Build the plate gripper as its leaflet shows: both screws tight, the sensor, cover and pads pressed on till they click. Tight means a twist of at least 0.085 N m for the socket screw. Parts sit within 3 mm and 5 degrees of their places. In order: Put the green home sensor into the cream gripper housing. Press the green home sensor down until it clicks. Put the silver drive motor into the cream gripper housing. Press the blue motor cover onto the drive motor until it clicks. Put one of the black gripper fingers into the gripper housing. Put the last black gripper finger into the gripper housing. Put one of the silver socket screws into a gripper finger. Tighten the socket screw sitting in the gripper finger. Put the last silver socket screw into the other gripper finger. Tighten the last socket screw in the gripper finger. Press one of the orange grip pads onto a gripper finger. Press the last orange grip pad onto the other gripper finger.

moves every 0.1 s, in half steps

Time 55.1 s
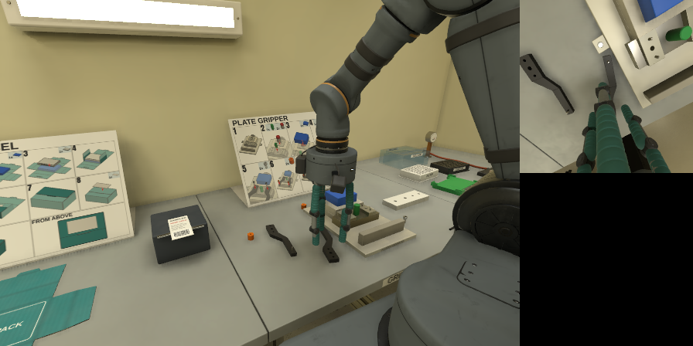C520 R535584373500600500580500559055e563474336

hold
R501508497498502501491
R502518495498502501484
R503526496
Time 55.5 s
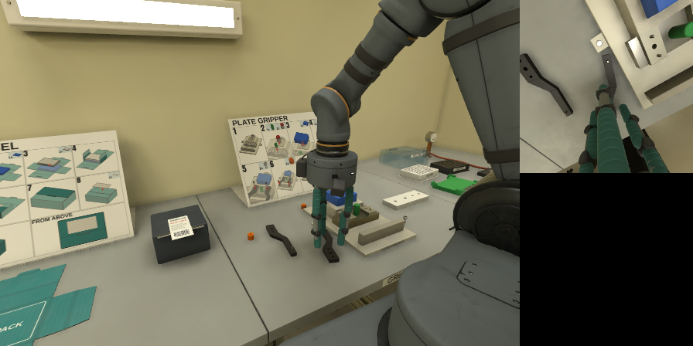C520 R535587372500600499581501559043e563475337

R500528500500500500490
R500522500
R500514500
hold
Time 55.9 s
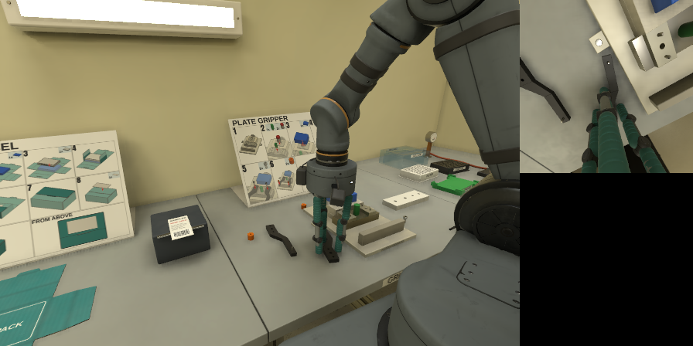C520 R535591372500600499581501559037e561476339

hold
hold
R500500500500500500479
hold
hold
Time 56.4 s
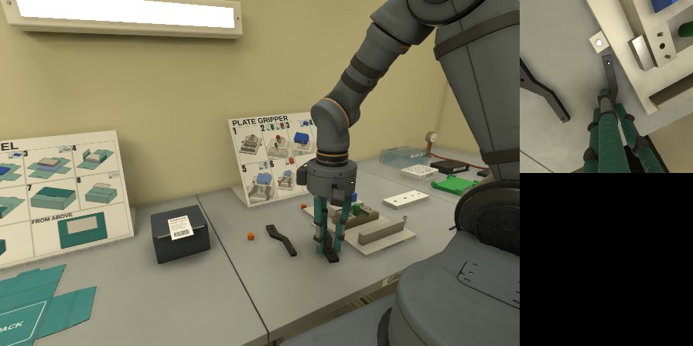C520 R535591372500600499581501559028e561476339

hold
hold
hold
hold
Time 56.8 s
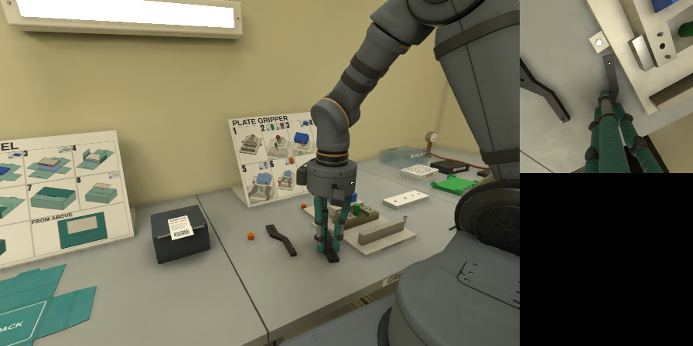C520 R535591372500600499581501559026e561476339

hold
hold
hold
R498484501501502502500
R498470501504508505500
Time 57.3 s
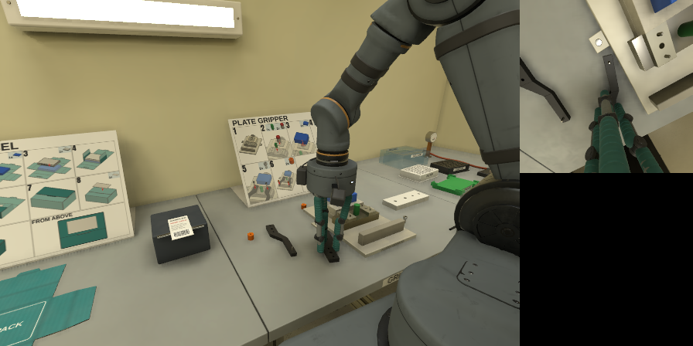C520 R535590372499600500581501558026e562476339

R499464503518522514500
R500468504526536523500
R505466506523550525500
R509464509510560522500
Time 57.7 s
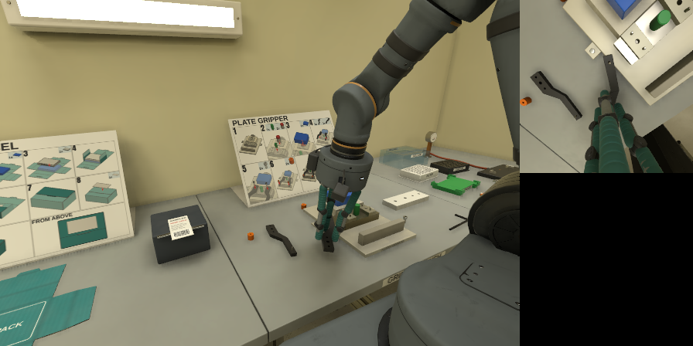C520 R535584373489598514591504541026e571472326

R512466512500568518500
R517468516494576514500
R522472518491582513500
R526476521489586514500
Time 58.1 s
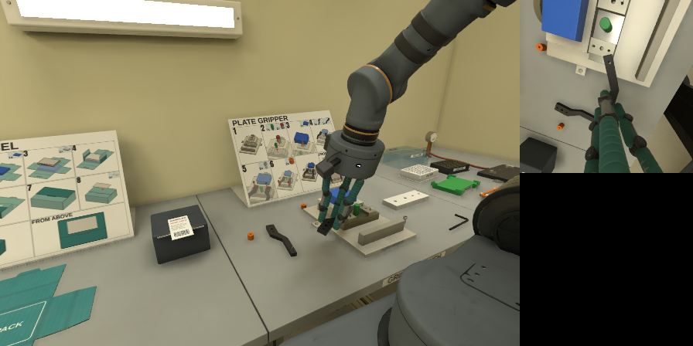C520 R539576377486597521597518482026e576471321

R529482524490588516500
R531486523492592515500
R532490525492594515500
R532492525494592516500
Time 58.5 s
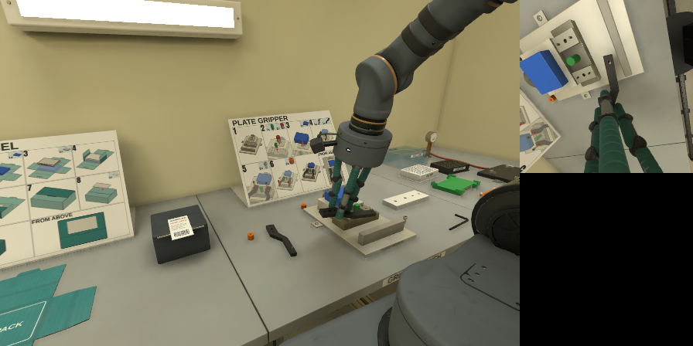C520 R545572382489597521561524424026e577471321

R532496525494590516500
R531498523494588516500
R528500522494584514500
R525502519494578514500e503506512
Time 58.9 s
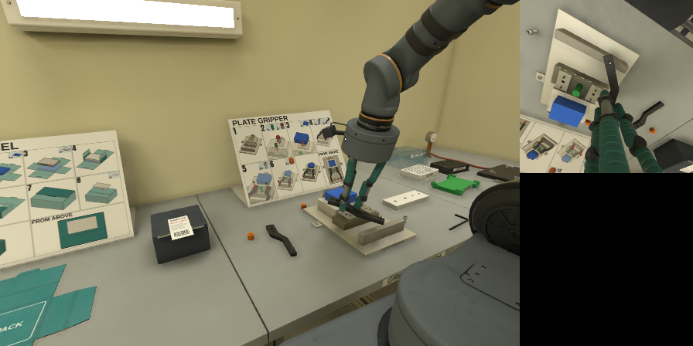C520 R552572387491597523499523403026e577471322

R521506516490572511500
R518510509483564506500
R512514507472554498500
R508520503464544490500
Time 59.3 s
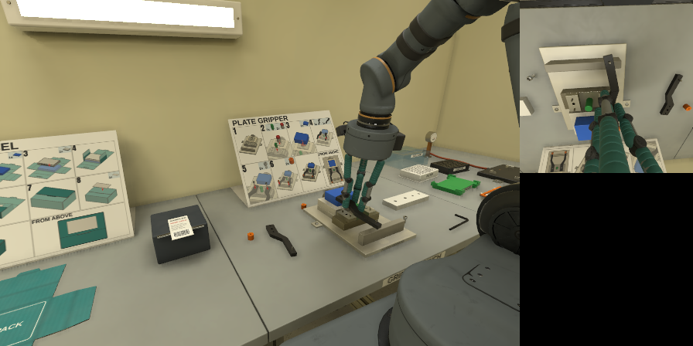C520 R556574389496599513453509412026e575473331

R504522500474528492500
R502520499489512496500
R501512497
R499506498
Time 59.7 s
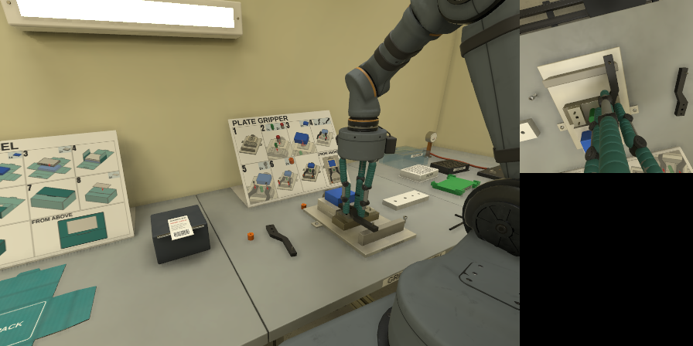C520 R556578389501600500442501419026e572475340

R500504500500500500500
R500502500
hold
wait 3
R500502500
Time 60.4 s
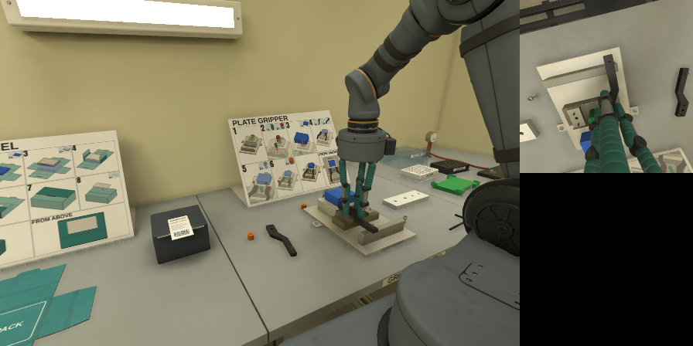C520 R556578389501600500442501419026e572476340

R500506500
R500508500
R500508500
R500508500
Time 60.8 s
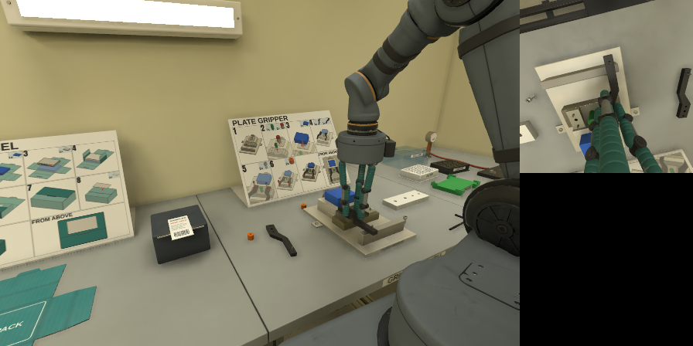C520 R556580389501600500442501419026e571476341

R500508500
R500506500
hold
hold
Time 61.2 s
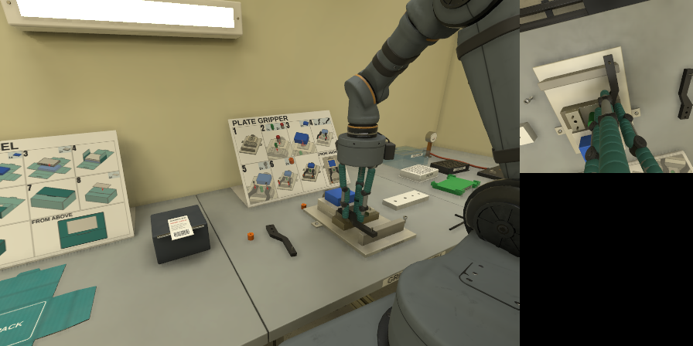C520 R556581389501600500442501419026e571476341

R500500500500500500510
R500500500500500500508
hold
hold
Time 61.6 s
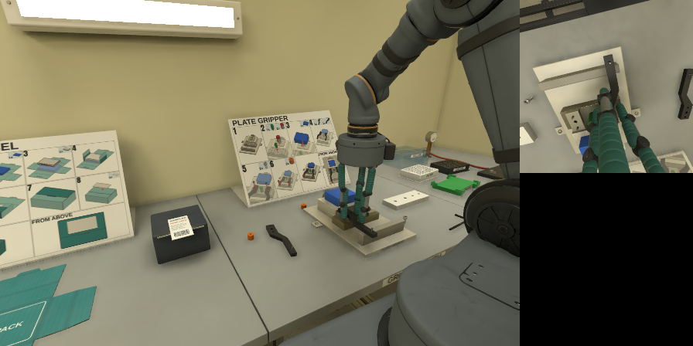C520 R556581389501600500442501419034e571476341

hold
hold
R500482500
R496462500503498501500
R478450500508486503500
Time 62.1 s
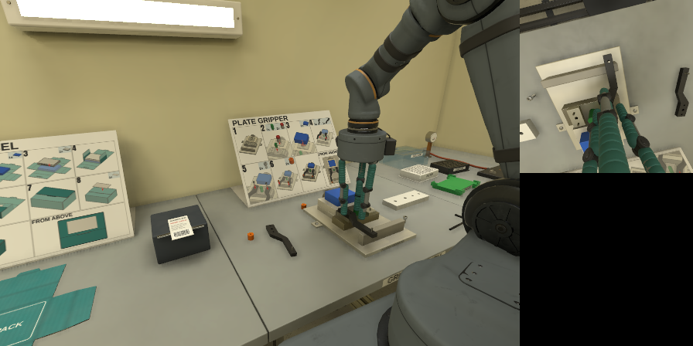C520 R556577389500600501442501419034e572475339

R458450500516468506521
R435466503531450509500
R419484501541440511500
R409494499545430511500
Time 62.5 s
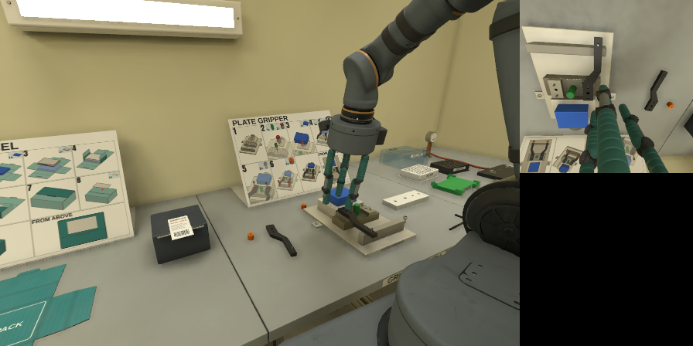C520 R543570390491597521471517406050e573472327

R407498500546422509500
R408502498540416501500
R411504494528416489500
R411512494511416477500
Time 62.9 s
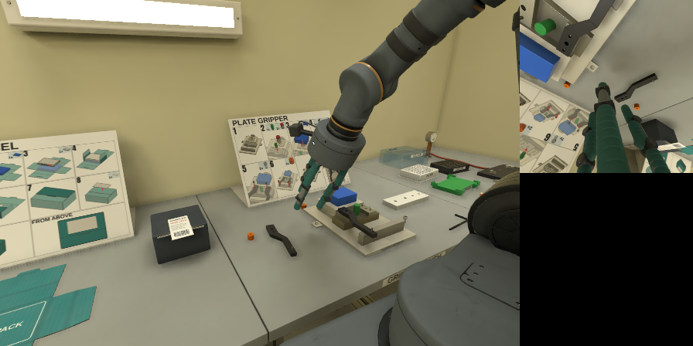C520 R524570389474589537527544414055e573471323

R415522494497416466500
R426534493485418459500
R440540491477424456500
R461542492474434459500
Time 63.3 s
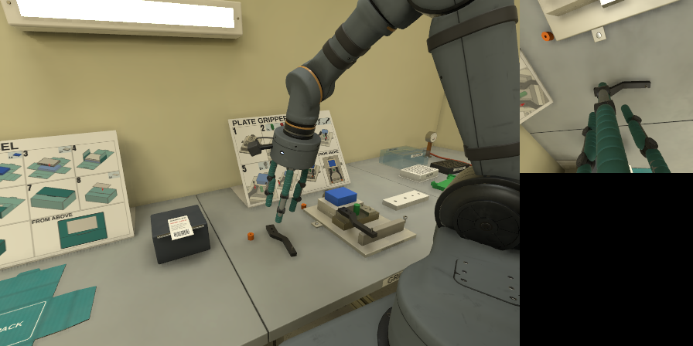C520 R510575387481597518576526440055e555475340

R478542495477442467500
R492534497486460480500
R498524496494476492500
R501514497499488498500
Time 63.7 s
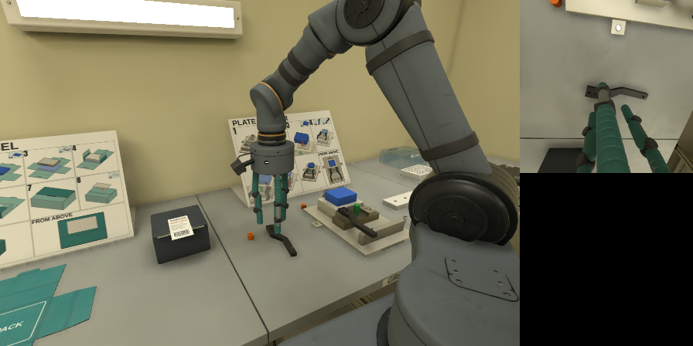C520 R505583387499600500596501471055e542480351

R502506499500496500500e501508502
R501502502e504508500
hold
hold
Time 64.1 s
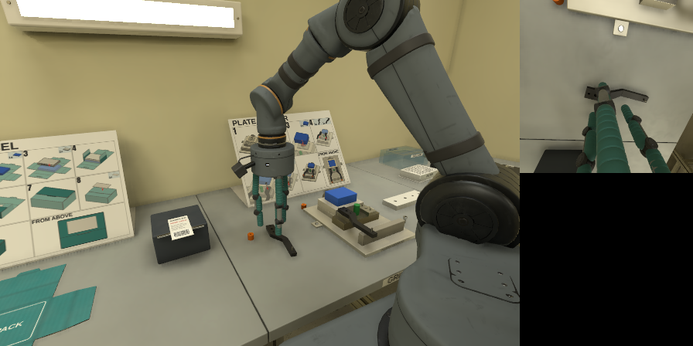C520 R505584387500600500597500474055e542481351

hold
R502504495
R503508492502500499491
R502510495
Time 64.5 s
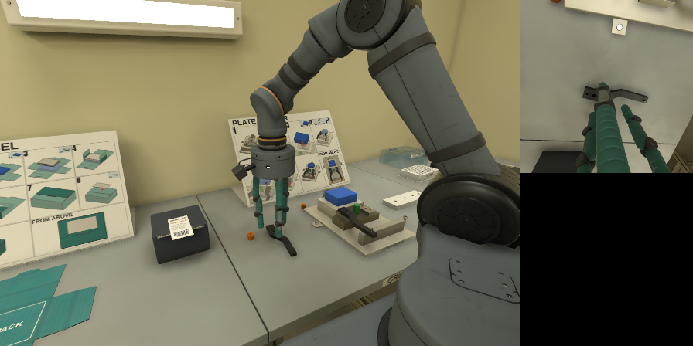C520 R506585385500600500597500474054e542481351

R502512499500500500484
R500520500
R500526500500500500493
R500524500
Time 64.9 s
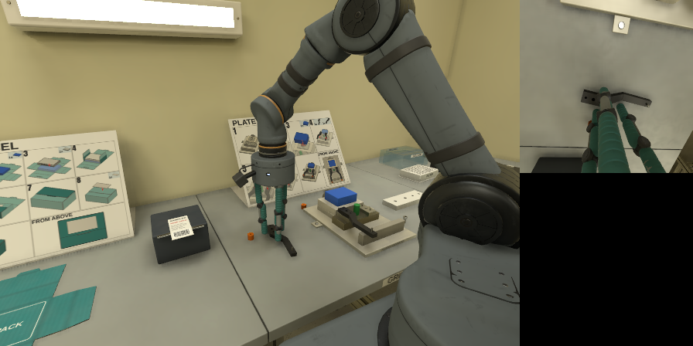C520 R506590385500600500597500474037e541482352

R500516500
R500506500
hold
hold
R500500500500500500479
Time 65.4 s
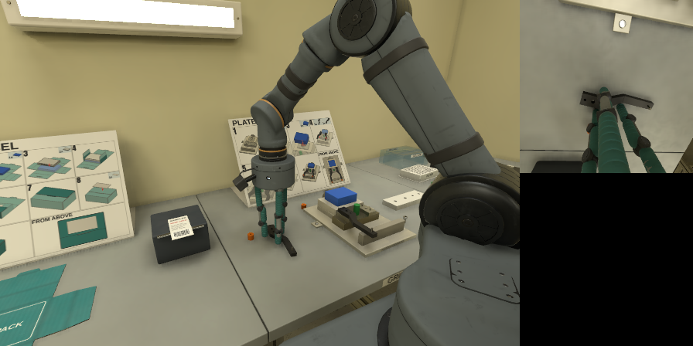C520 R506591385500600500597500474037e540483352

hold
hold
hold
hold
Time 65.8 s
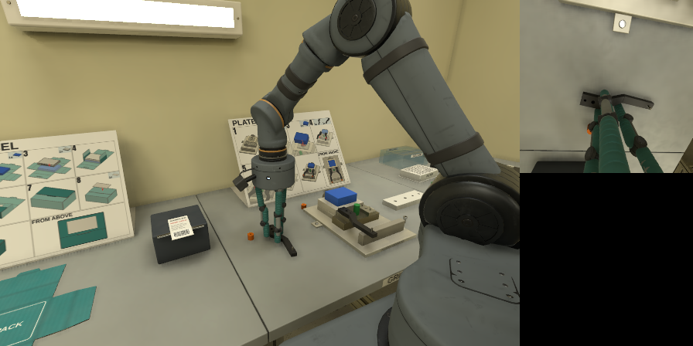C520 R506591385500600500597500474027e540483352

hold
hold
hold
hold
hold
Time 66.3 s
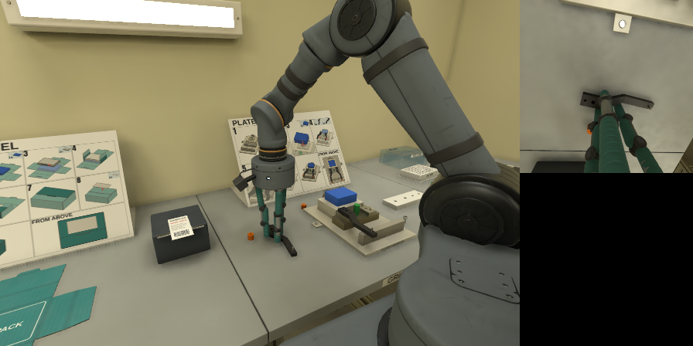C520 R506591385500600500597500474026e540483352

R500480500
R503458501504498503500
R515430504512496512500
R535414508523496520500
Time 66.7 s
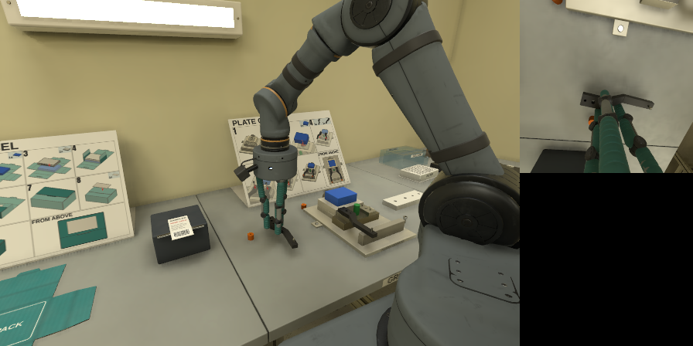C520 R507583386496600504597505476026e546479347

R562412513533496526500
R583428516539494526500
R598446519539494517500
R608462521534496506500
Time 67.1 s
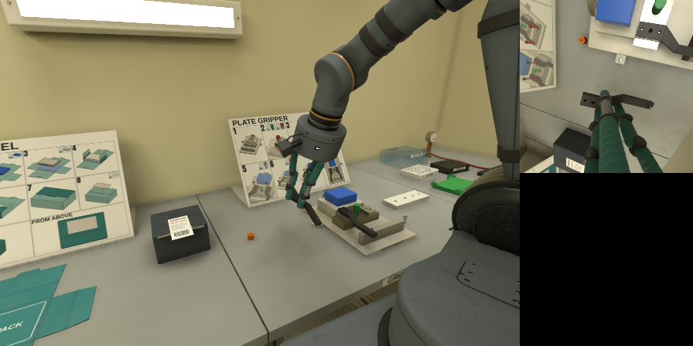C520 R523567389478593531595527484026e571471326

R612476521523498491500
R616486520508498480500
R620494520490496474500
R621504517475496470500
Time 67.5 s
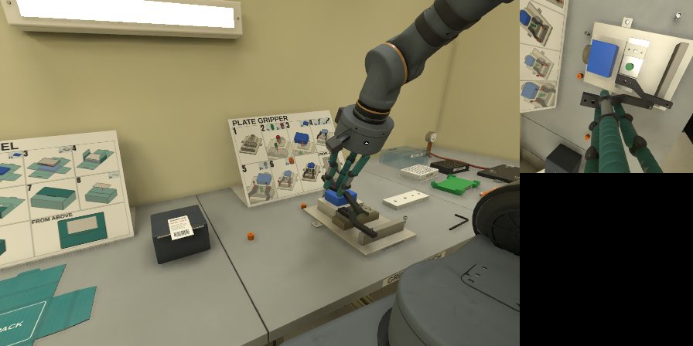C520 R548563393486592538598519489026e579471317

R615520513460498473500
R607534511454498478500
R577550507456496488500
R548558503466496494500
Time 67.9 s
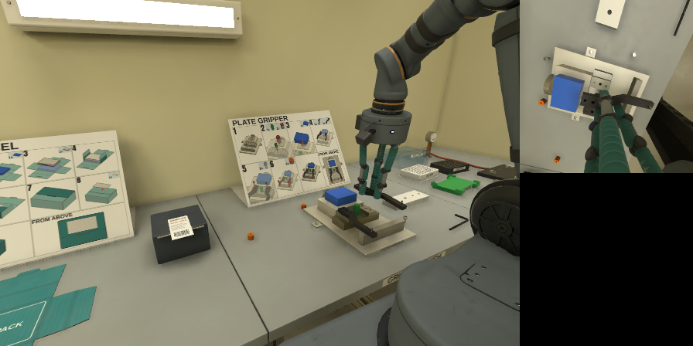C520 R568568396499599512599503489026e578474336

R522550500481498498500
R504534500
R499518498
R499508498
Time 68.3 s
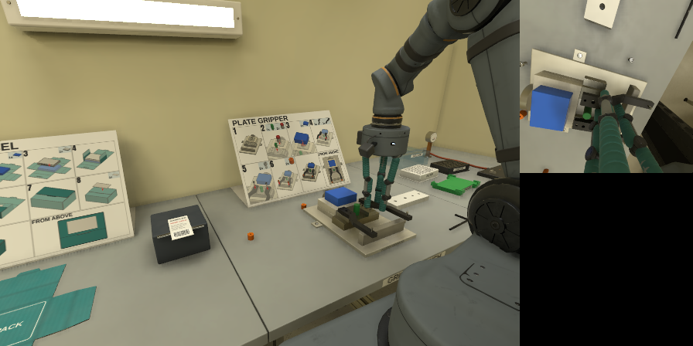C520 R572578396500600500600500491026e578477344

hold
hold
hold
R499500503
R498502505500498500500
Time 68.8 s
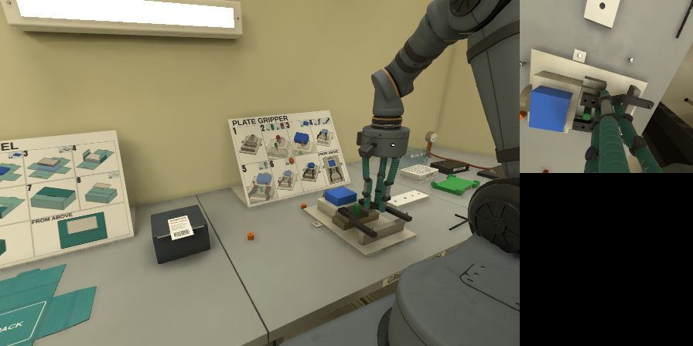C520 R572578396500600500600500491026e578477344

R498502505
hold
R500502500
R500506500
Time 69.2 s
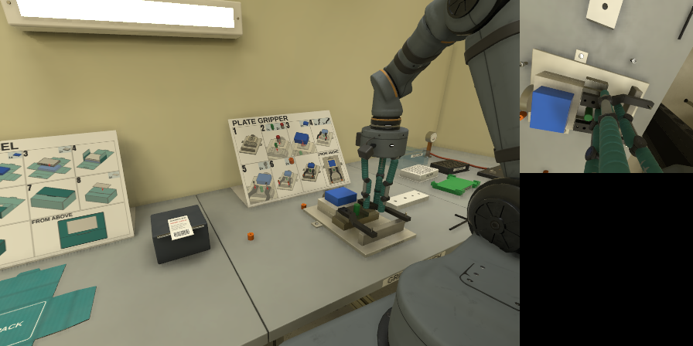C520 R572579397500600500600500491026e577478345

R500508500
R500508500
R499508498
R500508500
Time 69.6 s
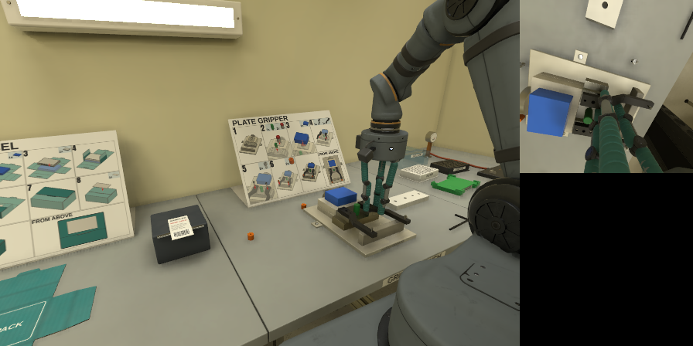C520 R572581397500600500600500491026e577478345

R498506501
hold
hold
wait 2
R499502498500500500510
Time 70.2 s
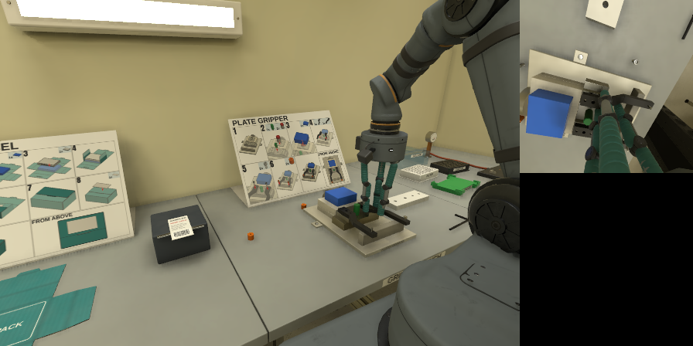C520 R572581397500600500600500491026e577478346

R499502498500500500508
R500500500
hold
hold
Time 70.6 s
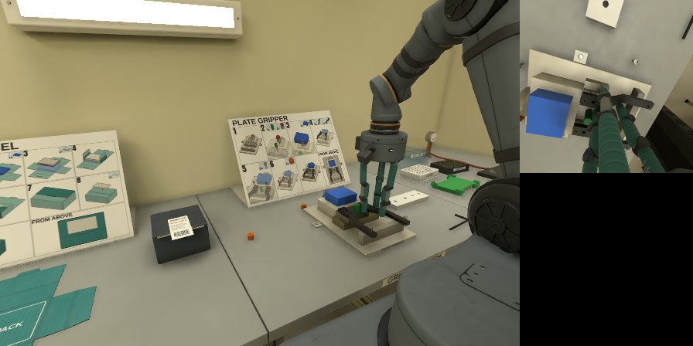C520 R572581397500600500600500491034e577478346

hold
R500482500
R504462500502496499500
R529452504515480499500
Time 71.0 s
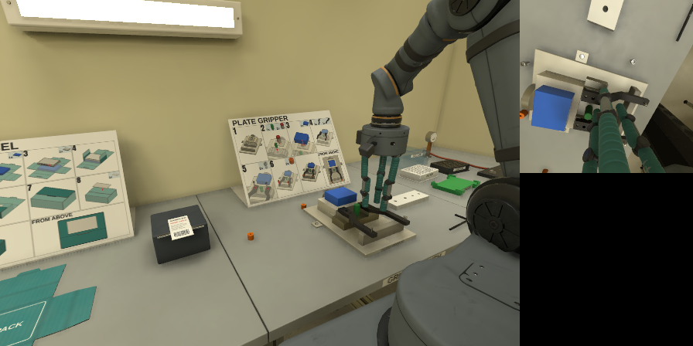C520 R573576397500600502600500494034e578477344

R559458507525462497503
R586484508523440491500
R593514509514422487500e542508477
R572542507493418490500
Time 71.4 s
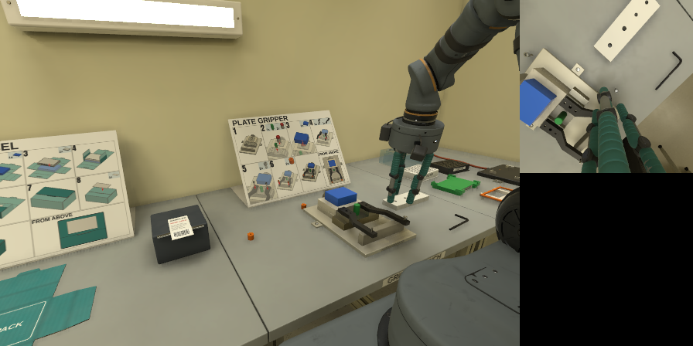C520 R590575399501599515591492540037e585476334

R547550502477424493500
R522546500477446498500
R506532499482468500500
R500516496491486500500
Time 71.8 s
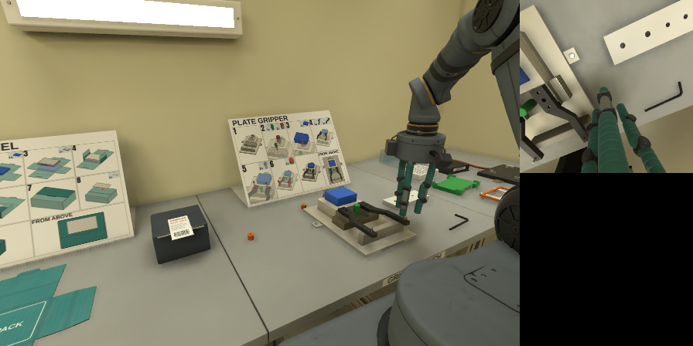C520 R595583398499600500571500570037e589482346

R499506498497496499500
R500502500
hold
hold
R503506501500500500491
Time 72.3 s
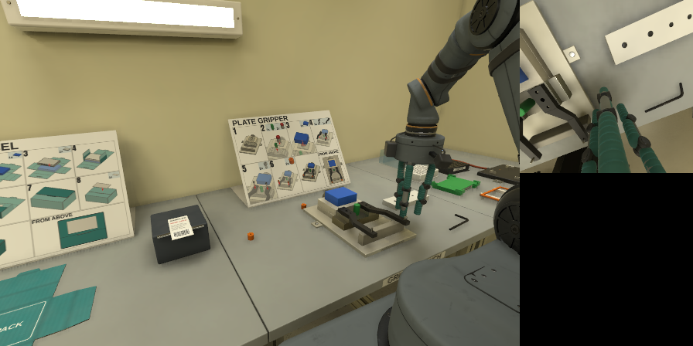C520 R595584398500600500571500570037e589482347

R503514501500502500484
R503518501
R500518500502500499489
R500514500
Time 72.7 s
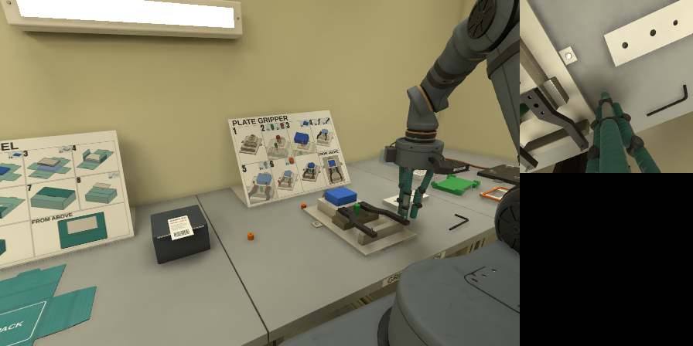C520 R595588399500600500571500570019e589483348

R500510500
hold
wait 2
R500500500500500500481
hold
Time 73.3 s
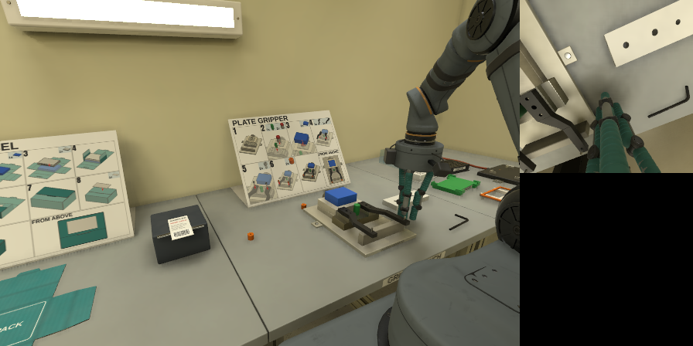C520 R595589399500600500571500570019e589484349

hold
hold
hold
hold
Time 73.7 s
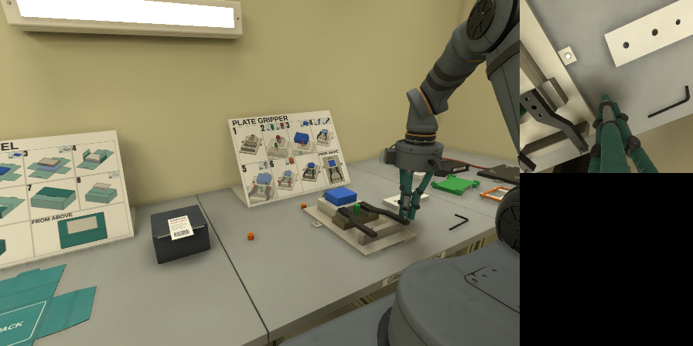C520 R595589399500600500571500570009e589484349

hold
hold
hold
hold
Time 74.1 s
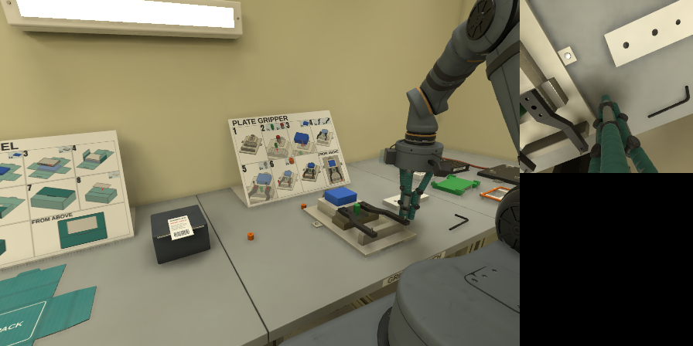C520 R595589399500600500571500570008e589484349

hold
hold
R498484501504492500500
R497468504513482498500
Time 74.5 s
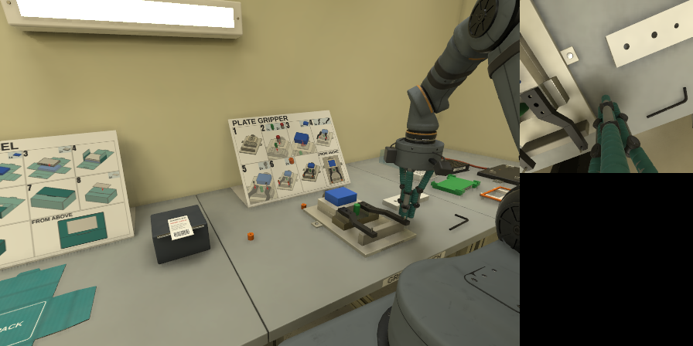C520 R595586399500600503568498573008e589483348

R493454503526462494500
R483450506537444489500
R464450508525428488500
R450456511509416487500
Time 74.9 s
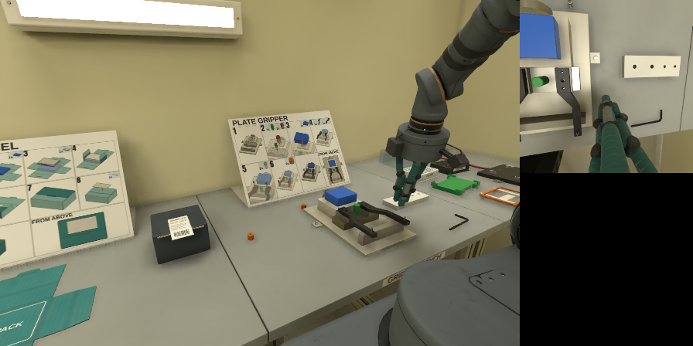C520 R590576400502597523529477593008e587476332

R438470514498408483500
R435482513498406483500
R438488510500406482500
R444494509497410484500
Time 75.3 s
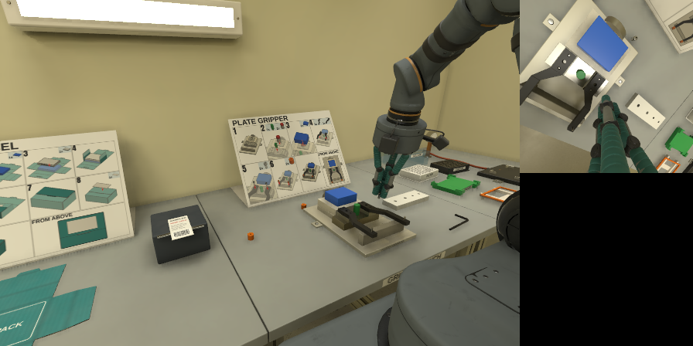C520 R576572402499597523460478589008e582475332

R452502507482418486500
R464508504466430490500
R479512501467450491500
R488514499478470495500
